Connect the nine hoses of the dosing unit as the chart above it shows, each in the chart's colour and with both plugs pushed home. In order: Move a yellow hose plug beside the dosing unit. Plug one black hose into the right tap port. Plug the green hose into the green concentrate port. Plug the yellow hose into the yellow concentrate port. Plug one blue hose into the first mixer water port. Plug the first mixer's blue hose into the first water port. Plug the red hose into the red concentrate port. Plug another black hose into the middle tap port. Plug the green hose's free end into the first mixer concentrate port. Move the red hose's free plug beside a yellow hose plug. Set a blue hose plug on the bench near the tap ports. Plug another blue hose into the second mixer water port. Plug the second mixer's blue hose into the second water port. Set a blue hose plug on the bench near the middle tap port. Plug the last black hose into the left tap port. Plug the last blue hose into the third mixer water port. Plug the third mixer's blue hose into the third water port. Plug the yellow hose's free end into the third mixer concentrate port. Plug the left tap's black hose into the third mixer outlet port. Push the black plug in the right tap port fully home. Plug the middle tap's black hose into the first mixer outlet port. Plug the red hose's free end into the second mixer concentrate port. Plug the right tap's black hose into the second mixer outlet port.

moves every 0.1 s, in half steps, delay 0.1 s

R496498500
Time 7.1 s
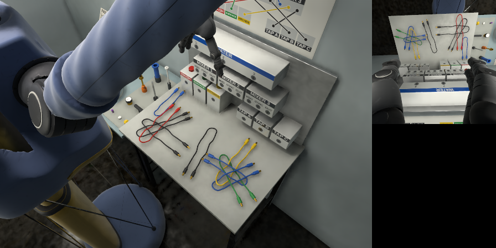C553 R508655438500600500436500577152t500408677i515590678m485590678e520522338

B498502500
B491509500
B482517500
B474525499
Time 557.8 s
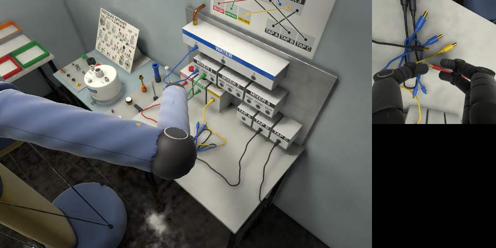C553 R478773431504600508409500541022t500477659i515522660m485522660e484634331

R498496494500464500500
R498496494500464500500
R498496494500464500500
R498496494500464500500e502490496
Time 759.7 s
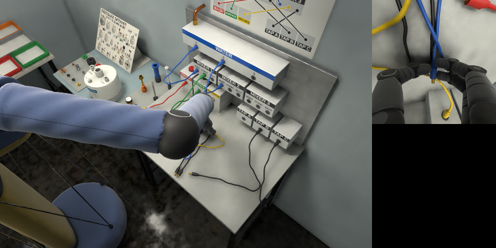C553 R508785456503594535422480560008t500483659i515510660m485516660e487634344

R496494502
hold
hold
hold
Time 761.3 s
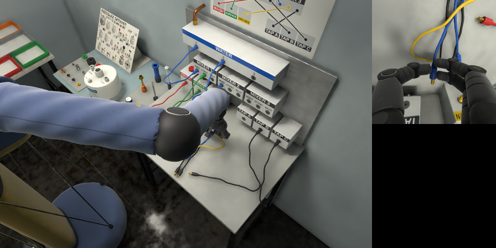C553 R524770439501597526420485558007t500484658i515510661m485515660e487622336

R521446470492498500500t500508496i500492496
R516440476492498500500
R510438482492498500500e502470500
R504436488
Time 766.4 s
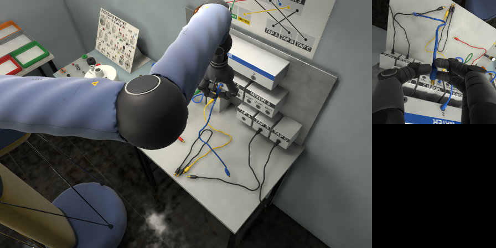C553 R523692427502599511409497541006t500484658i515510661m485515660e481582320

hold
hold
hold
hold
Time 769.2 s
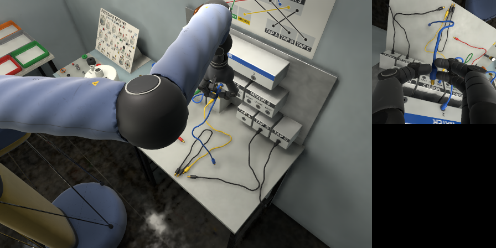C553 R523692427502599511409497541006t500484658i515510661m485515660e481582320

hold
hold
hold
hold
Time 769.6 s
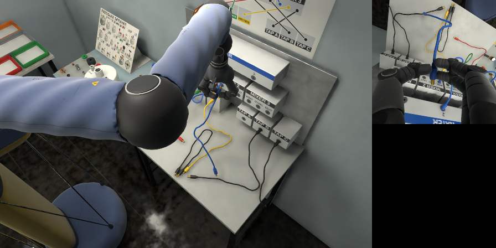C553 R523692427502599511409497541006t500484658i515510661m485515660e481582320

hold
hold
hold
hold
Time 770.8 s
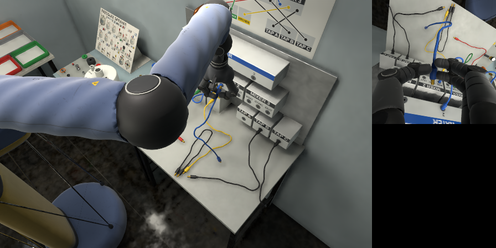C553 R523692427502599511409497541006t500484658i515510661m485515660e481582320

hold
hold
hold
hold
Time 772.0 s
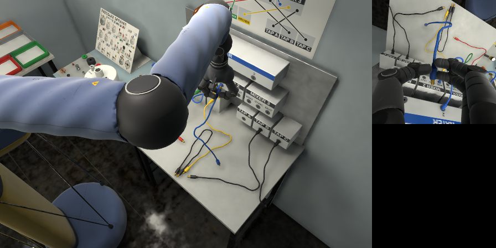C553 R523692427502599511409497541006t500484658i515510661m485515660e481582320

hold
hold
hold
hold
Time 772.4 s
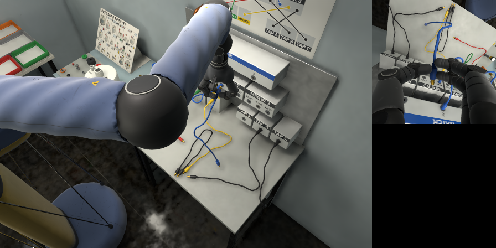C553 R523692427502599511409497541006t500484658i515510661m485515660e481582320

hold
hold
hold
hold
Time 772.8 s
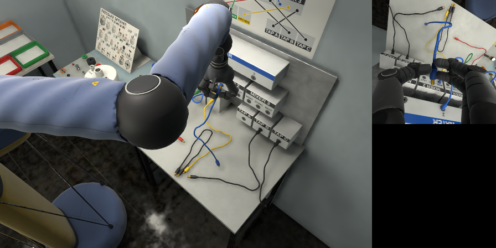C553 R523692427502599511409497541006t500484658i515510661m485515660e481582320

R502498494
R508498488500502500500
R514500482500504500500
R520500478498504500500
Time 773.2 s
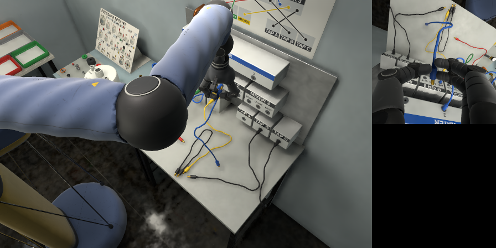C553 R524693426502599511409497542006t500484658i515510661m485515660e481583319

R527500469498506498500e498502492
R533498465498508498500
R533498461498508498500
R535500461498508498500
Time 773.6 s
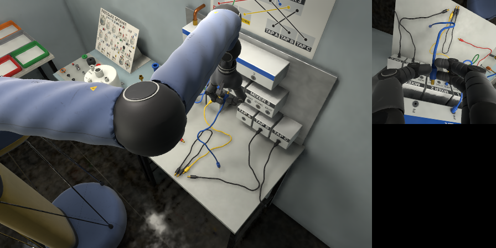C553 R530693420502599510411498546006t500484658i515510661m485515660e480583317

R535500461498508498500
R537500459498508498500e496504492
R535500459498508498500
R535500461498508498500
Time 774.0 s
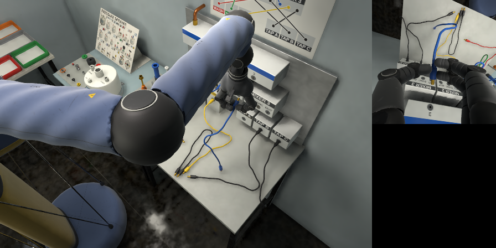C553 R539694411504600509414499551006t500484658i515510661m485515660e479584314

R535504463498508498500
R533512463498508498500
R525522469498508500500
R518532476498508500500e506512508
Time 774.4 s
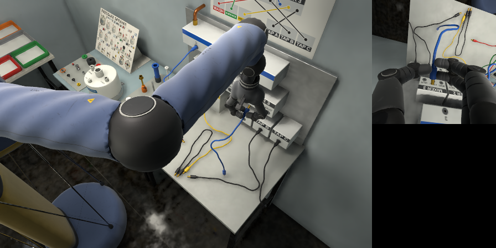C553 R547696403505600508417499556006t500484658i515510661m485515660e479586312

R508542486498506498500
R500548494500504498500
R492550498500504498500
R490550500
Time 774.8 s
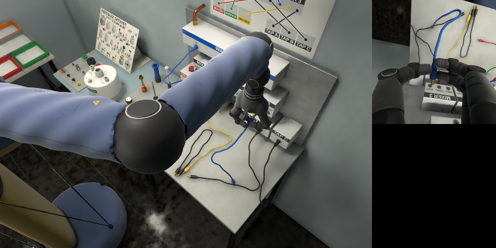C553 R550706400505600507420500559006t500484658i515510661m485515660e480589313

R490550500500502500500
R490552498500502500500e508520516
R488552500500502500500
R488550504
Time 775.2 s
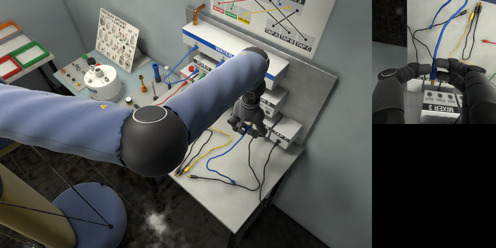C553 R549717399505600506421500561006t500484658i515510661m485515660e481593314

R486550504500502500500
R486550506
R488548508
R488546510
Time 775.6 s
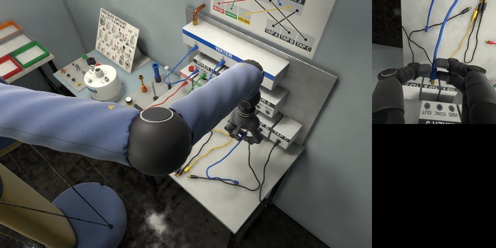C553 R546729400504600506421500562006t500484658i515510661m485515660e482598316

R486546510e508520522
R484548512
R482548510
R482548508
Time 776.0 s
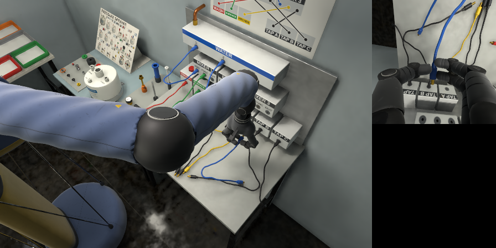C553 R544740403504600506421500562006t500484658i515510661m485515660e484602320

R482548508
R484548508
R482548508500500500500
R484548510e511526530
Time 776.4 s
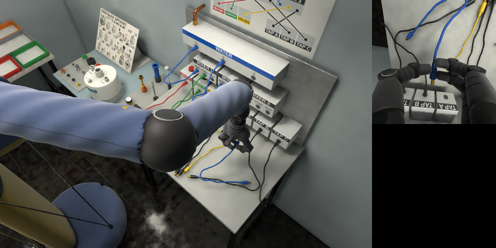C553 R541751404504600506422500562006t500484658i515510661m485515660e485608323

R486548510
R488548508
R492548506
R494550506
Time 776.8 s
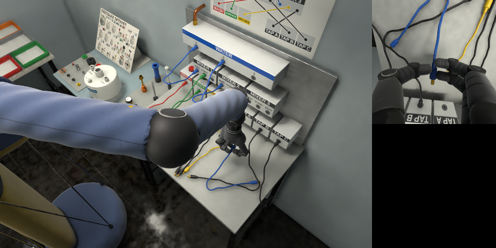C553 R539763406504600505422500562006t500484658i515510661m485515660e486613327

R494544504
R496532504
R496522502
R496516500e502512516
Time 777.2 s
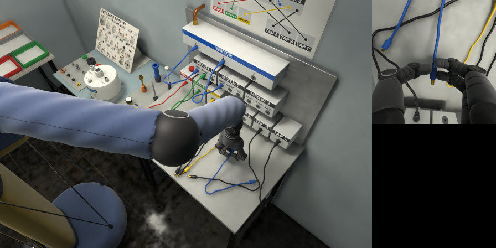C553 R539773407504600506422500562006t500484658i515510661m485515660e486618331

hold
hold
R496496500
hold
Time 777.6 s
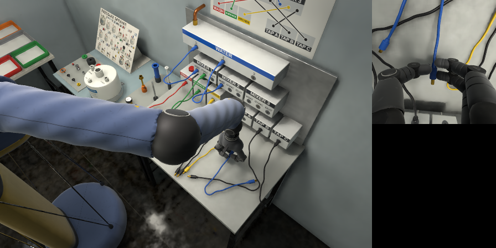C553 R538775408504600506422500562006t500484658i515510661m485515660e487619333

R498498500
R498502500
R498508500
R496514502
R496520502
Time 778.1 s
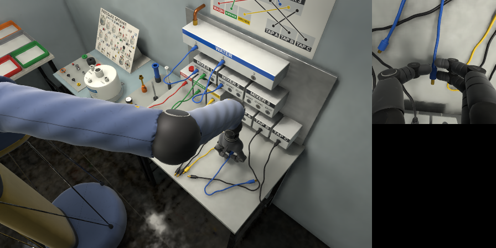C553 R538777407504600506422500562006t500484658i515510661m485515660e487620333

R498522502
R498524500
R498524500
R496522500
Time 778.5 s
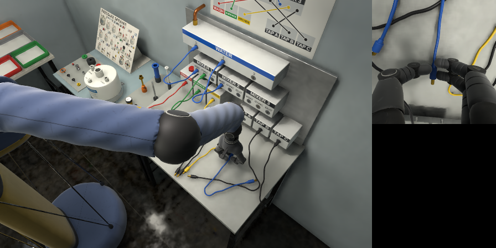C553 R539782408504600506422500562006t500484658i515510661m485515660e487623335

R496518500
R498512500500502498500
R498504500
hold
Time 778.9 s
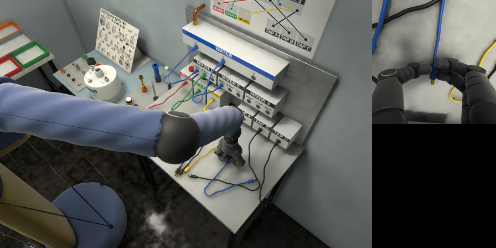C553 R539787408504600506422500562006t500484658i515510661m485515660e487626337

hold
hold
R498498500
R498504500
R498508500
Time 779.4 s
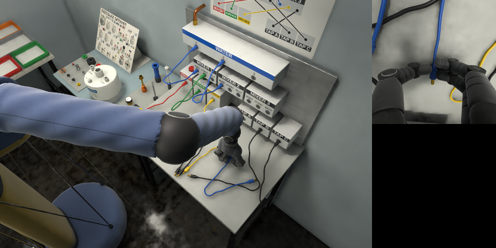C553 R539787408505600506422500563006t500484658i515510661m485515660e487627337

R498508500
R498508500
R498508500500498500500
R496494500500500500500
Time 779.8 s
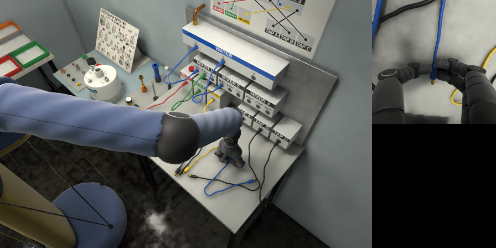C553 R539789408505600506422500563006t500484658i515510661m485515660e487628338

hold
hold
R498498500
hold
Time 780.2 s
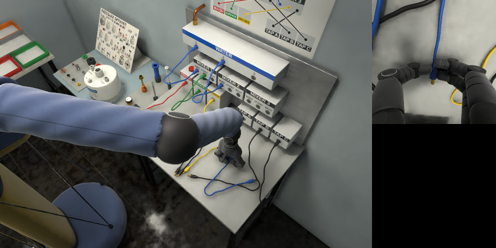C553 R539789408504600506422500563006t500484658i515510661m485515660e487628338

hold
hold
Rt500507497i500494496m500494497
Rt500501499i500501498m500499498
Rt500495501i500509499m500505499
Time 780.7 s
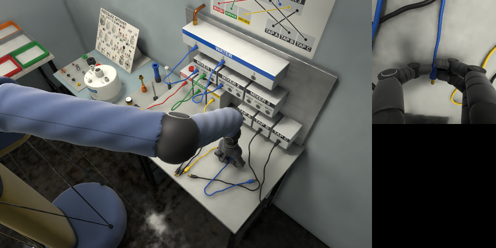C553 R539789408504600506422500563006t500484658i515510661m485515660e487628338

Rt500492502i500511500m500507500
Rt500492501i500512500m500507500
Rt500495500i500507501m500504501
Rt500498499i500503500m500501500
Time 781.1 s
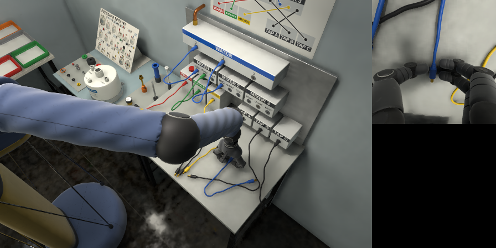C553 R539789408504600506422500563023t500476659i515522660m485522660e487628338

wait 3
Rt500501500
R496494500
R496490500
R498484500
R498476500
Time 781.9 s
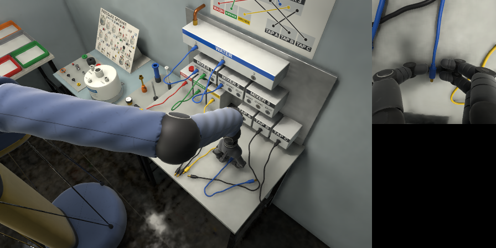C553 R539789408505600506422500563024t500476658i515523660m485523660e487628337

R496460500
R496458500
R498472500
hold
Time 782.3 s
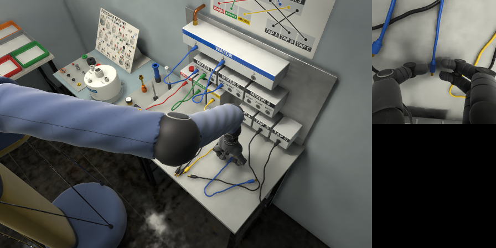C553 R539782408505600506422500563024t500476658i515523660m485523660e486624334

hold
hold
R498496500
hold
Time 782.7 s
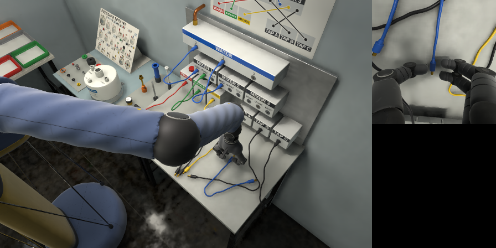C553 R539782408504600506422500563024t500476658i515523660m485523660e487624334

R498494500
hold
hold
hold
R494492498500494500500t500505500i500495500m500495500
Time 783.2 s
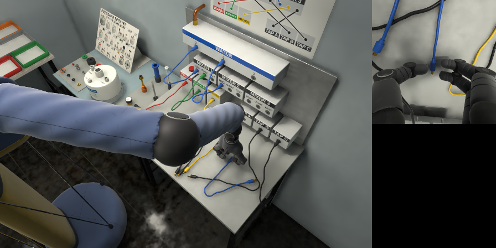C553 R539781408504600506422500563024t500476658i515523660m485523660e487624334

R490488498500488500500
R484482496500482500500t500499500i500499500m500499500
R480478494502478500500t500502499i500498499m500498499
R476472494502472502500t500501500i500498500m500499500e493500474
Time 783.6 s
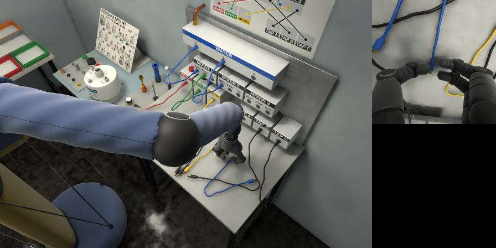C553 R537780407504600506417500556016t500480658i515519660m485519660e486622333

R472472495502466502500t500502499i500497499m500497499
R470476497502464504500t500506497i500494498m500494498
R470478499500462504500t500501500i500499500m500499500
R470482501500462502500t500504499i500497499m500497499
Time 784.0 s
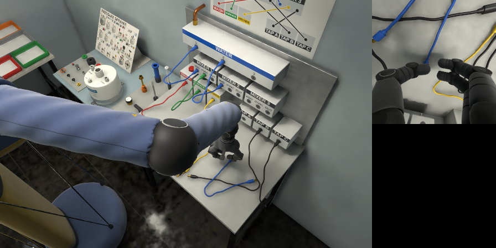C553 R532775406501600508407498535012t500482657i515517659m485516659e485620327

R472486501502464502500t500497502i500503501m500503501e498502492
R472490497502464504500i500502501m500502501e496512488
R472492497500464504500
R472492497500464504500t500499501
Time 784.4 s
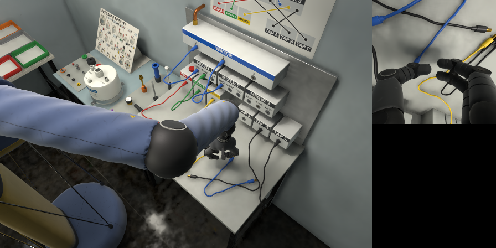C553 R526772406497600509400496508012t500482658i515516659m485516659e485619324

R472492499500464504500
R472494499500464504500
R472494499500464504500
R474496497500464502500e502506508
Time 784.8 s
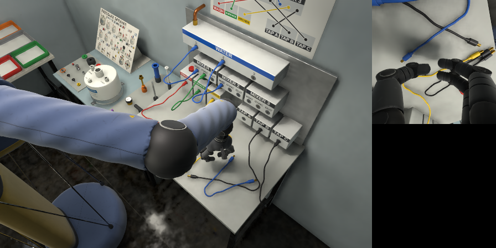C553 R521772405492599508402494482014t500481659i515517660m485517660e485617324

R474496497500464502500e500514502
R474496497500464504500
R474494499500464504500
R474492499498462502500
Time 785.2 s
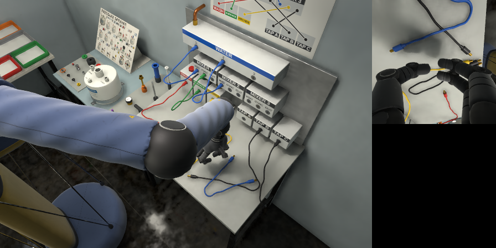C553 R516772404488599505411492456014t500481659i515517660m485517660e485618324

R472496499498462502500
R472496499498464504500e502510514
R472496499498464504500e500518508
R472496497498464502500
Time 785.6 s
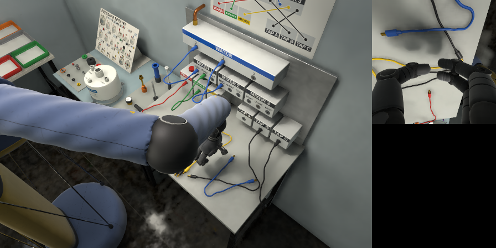C553 R510771404485599501426490433014t500481659i515517660m485517660e485617326

R472498499498464502500
R474496501498464502500
R474496499496464502500
R474496497496464502500
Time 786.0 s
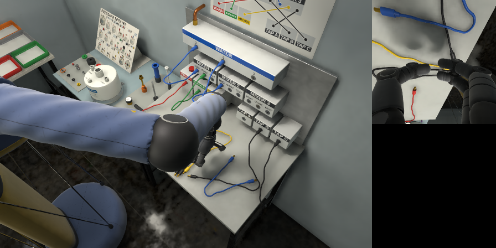C553 R505771403484599496447488416014t500481659i515517660m485517660e486617328

R472496497498462502500e504508516
R472496499498464502500e502516512
R472496499496464502500
R472496499496464502500
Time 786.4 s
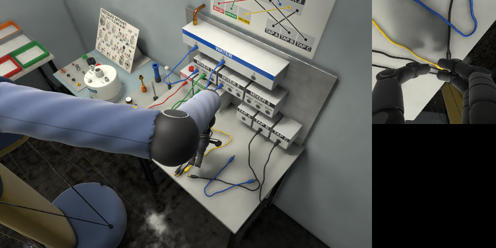C553 R500771402485598489471485405014t500481659i515517660m485517660e486618331

R472496499496464502500
R472496497496464502500e502514512
R474496499498464500500e498524500
R474500497496464500500
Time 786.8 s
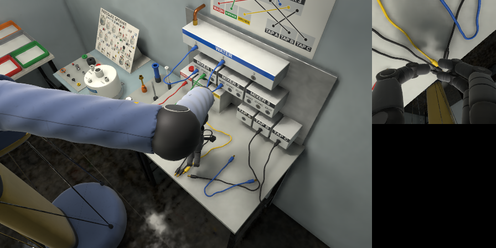C553 R495770402487598483498483402014t500481659i515517660m485517660e487618334

R474502499496464500500
R472504499496462500500
R474502499498464500500
R474504499498464500500
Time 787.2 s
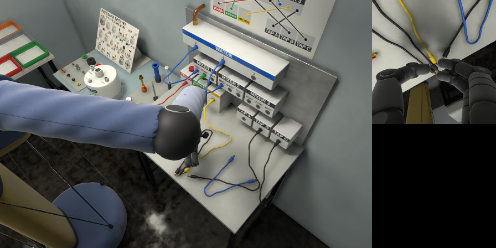C553 R490771401492597478525481405014t500481659i515517660m485517660e487620336

R474508497496464500500
R472508499496464500500e502516514
R474510499496464498500e498528502
R474512497496464498500
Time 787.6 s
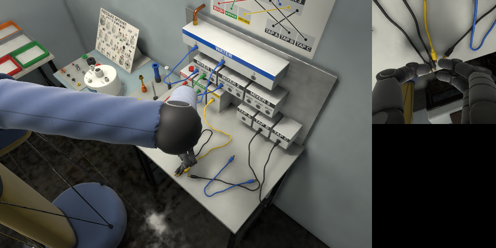C553 R485773401499597475549479416014t500481659i515517660m485517660e488621339

R474512497498464500500
R474516499498464500500
R476516496498464498500
R480514496498468498500
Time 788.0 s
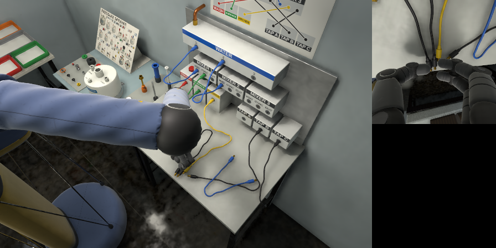C553 R480777400506596474570477432014t500481659i515517660m485517660e488624341

R484510496498474498500
R486506498498480498500
R490502500500486498500
R494500500500494500500
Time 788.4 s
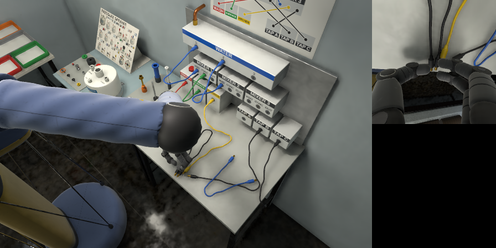C553 R477780399512596474582475448014t500481659i515517660m485517660e488626343

R496498500
R496496502500500500500
hold
R498498500
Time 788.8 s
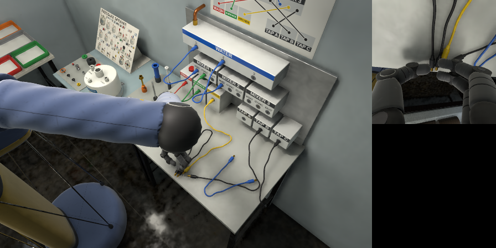C553 R477780399513596474583475451014t500481659i515517660m485517660e488626344

R498502500
R498506500
R496512502500502500500
R496518502e496526496
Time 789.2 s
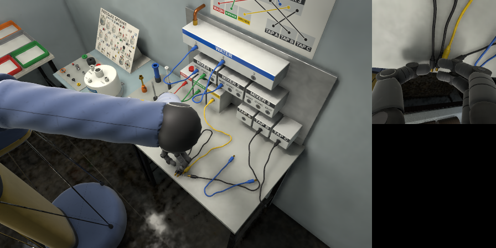C553 R477781400513596474583475451014t500481659i515517660m485517660e488627344

R498516502500502498500e494532488
R498512498
Re496514490
R496500500
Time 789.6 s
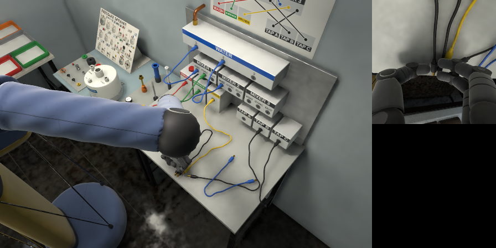C553 R477785400513596474582475449014t500481659i515517660m485517660e487631343

hold
hold
hold
hold
R496500500
